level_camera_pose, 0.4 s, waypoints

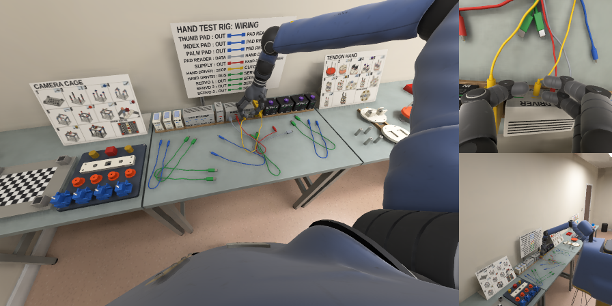R 101 546 691, -20 98 -3, -93 -20 -32, 23, tips 0 -23 159, 15 22 160, -15 22 160. Base. Head -12 52. Camera 615, 0 79 61, 100 0 0
R525637423480598497407480468023t500500500i500500500m500500500 B500500500 E500500

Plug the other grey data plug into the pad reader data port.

R546633415485599501402485512022
